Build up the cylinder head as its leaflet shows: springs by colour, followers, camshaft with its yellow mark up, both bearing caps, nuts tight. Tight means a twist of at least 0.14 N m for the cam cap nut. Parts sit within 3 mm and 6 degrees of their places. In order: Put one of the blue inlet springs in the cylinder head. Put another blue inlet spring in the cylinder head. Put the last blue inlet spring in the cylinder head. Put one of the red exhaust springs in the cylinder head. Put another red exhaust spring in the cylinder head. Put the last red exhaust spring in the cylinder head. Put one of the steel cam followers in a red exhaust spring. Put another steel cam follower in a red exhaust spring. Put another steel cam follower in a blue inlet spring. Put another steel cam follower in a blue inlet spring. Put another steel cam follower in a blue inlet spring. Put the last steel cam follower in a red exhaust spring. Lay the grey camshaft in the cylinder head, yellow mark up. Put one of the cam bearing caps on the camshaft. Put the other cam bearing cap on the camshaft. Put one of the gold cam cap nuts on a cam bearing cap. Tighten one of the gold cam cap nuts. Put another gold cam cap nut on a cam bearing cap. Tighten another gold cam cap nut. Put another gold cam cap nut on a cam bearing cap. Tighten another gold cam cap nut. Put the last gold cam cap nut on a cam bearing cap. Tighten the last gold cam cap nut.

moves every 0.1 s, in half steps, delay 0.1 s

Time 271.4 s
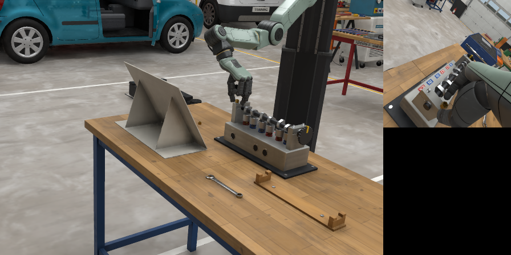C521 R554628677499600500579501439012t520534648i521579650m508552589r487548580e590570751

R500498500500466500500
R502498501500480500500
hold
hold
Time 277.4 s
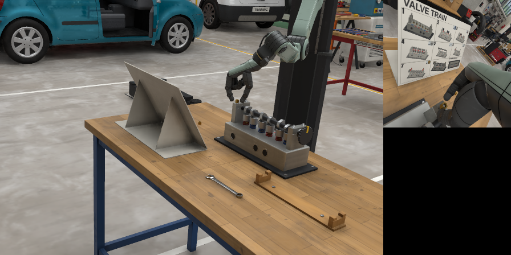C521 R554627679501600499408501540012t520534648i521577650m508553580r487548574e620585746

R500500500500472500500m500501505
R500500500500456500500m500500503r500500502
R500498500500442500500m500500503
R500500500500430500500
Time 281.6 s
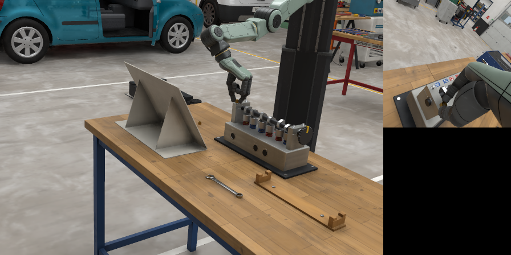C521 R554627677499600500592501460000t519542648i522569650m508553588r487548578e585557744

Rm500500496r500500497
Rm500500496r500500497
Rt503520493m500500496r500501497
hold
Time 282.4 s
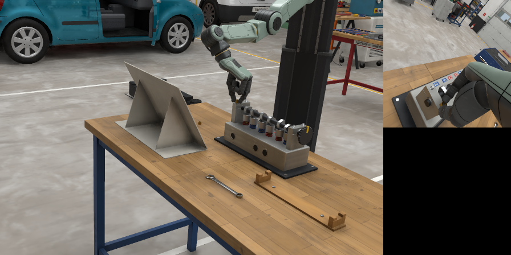C521 R554627677500600501589501454000t519542648i522568649m508553578r486550570e586561746

R499498502500544500500
R499500502498550499500m500501499r500501499
R499500502498552499500
R500498500500552500500
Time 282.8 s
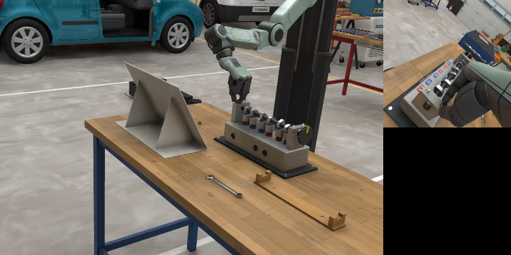C521 R554627677500600501570500428000t519542648i522568649m508554576r486551568e592575754

R500498500500552500500
R500498500499552502500
R500498500499552502500
R500498500500552500500
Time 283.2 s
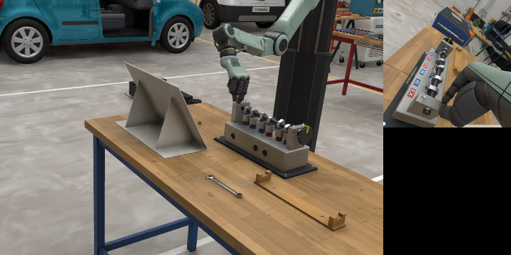C521 R553627677500600501536500407000t519542648i522568649m509554576r486551568e600586761

R500500500500552500500
R500500500500552500500
R500498500499552502500
R500500500499552502500
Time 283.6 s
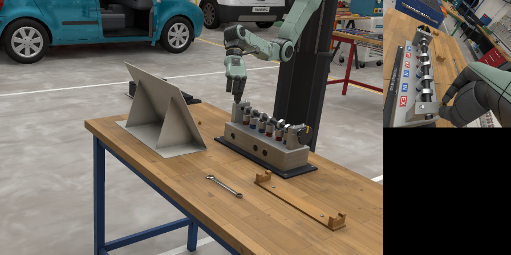C521 R553627678501600500496501400000t519542648i522568649m509554576r486551568e608593766

R501500498500552500500
R501498498502550501500
R501498498502550501500
R501500498499552502500
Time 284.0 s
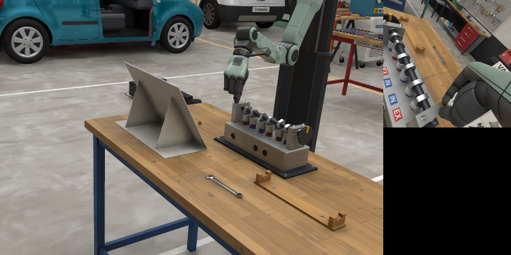C521 R553627678501600500458501409000t519542648i522568649m509554576r486551568e615597768

R501498498499552502500
R501498498502552501500t504521492i503482493
R501500498502552501500
R501498498502552501500
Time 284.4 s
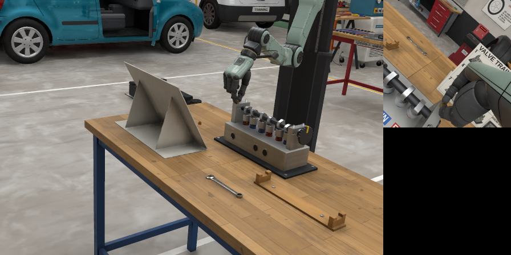C521 R553627678501600500426500433000t518542648i522568649m509554576r486551568e620598767

R501498498502552501500
R501498498502552501500
R501498498502552501500
R501498498502552501500t506521493
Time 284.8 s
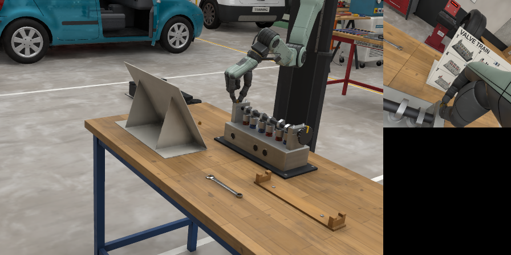C521 R553627679501600499406500467000t518542648i522568649m509554576r486551568e623597762

R501496498502552501500
R501496498501552498500
R501496498501552498500
R499496497502552501500
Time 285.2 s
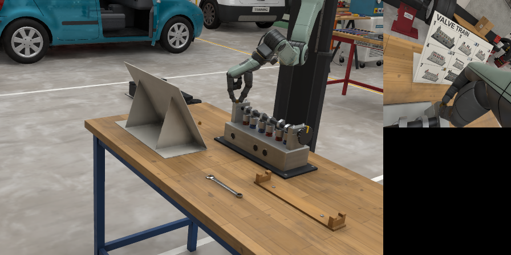C521 R554627679501600499400501506000t519542648i522568649m509554576r486551568e623593755

R499498497502548501500
R501498498503542499500
R501496498503534499500
R499496497501524498500
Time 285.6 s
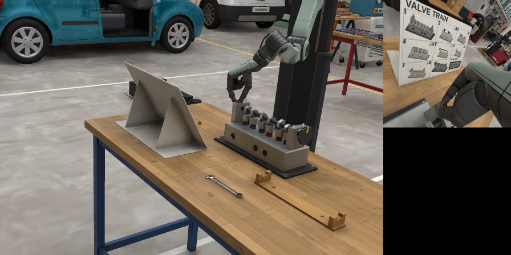C521 R554627679500600499409500541000t518542648i522568649m509554576r486551568e620586746

R499496497501514498500
hold
hold
Rt505517494i502485494
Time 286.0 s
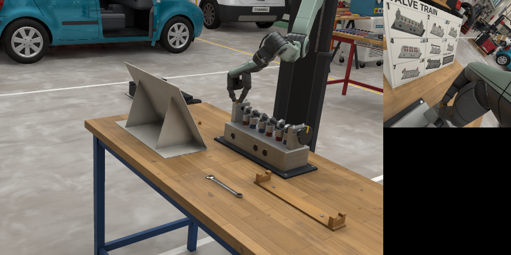C521 R554627679500600499415500552000t518542648i522568650m509554576r486551568e619583743

Rt502507498i501494498
Rt500499500i500501500
hold
hold
Rt501500500i500501500
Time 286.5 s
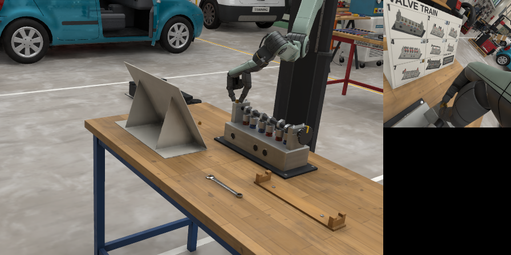C521 R554627678500600499415500552003t518540648i522570650m509554576r486551568e619582743

Rt501498500i500502500
Rt501493500i499507500m500500502r500499503
Rt501493500i499507500m500501505r500499506
Rt501496500m500499505r500499506
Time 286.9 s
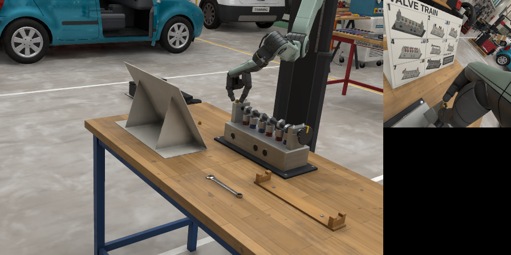C521 R554627678500600499415501552009t519536648i521574650m509554577r487551569e619582742

Rt501500500m499498509r500499507
Rr500499506
Rm500501504r500499504
Rm500500503r500499502
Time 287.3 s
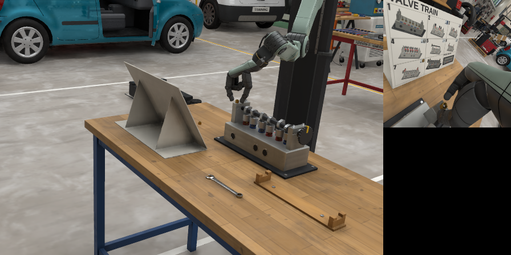C521 R554627678500600500415501552012t519534648i521578650m508552586r487549578e619582742

hold
R500500500500498500500m500500502
R500500500500488500500m500500501
R500500500500476500500
R499500502500460500500
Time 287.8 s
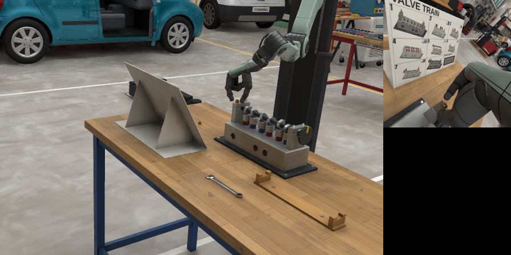C521 R554627678501600500413501549012t520534648i521578650m508552589r487548579e619583743

R499500502500446500500
R500500500500436500500
R500500500498428499500
R500500500498426499500
